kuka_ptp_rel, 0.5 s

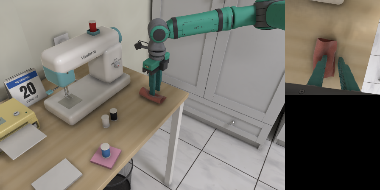R joints 26 76 -105 107 -108 80 -140, 530 227 26, 0 0 -100, 70 -71 0, 30. Camera -254 407 634, 77 -12 -62, -15 -99 1

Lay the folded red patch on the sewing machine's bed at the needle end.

PTP_REL {A1 -0.43, A2 2.07, A3 1.93, A4 2.28, A5 2.30, A6 1.69, A7 1.80}
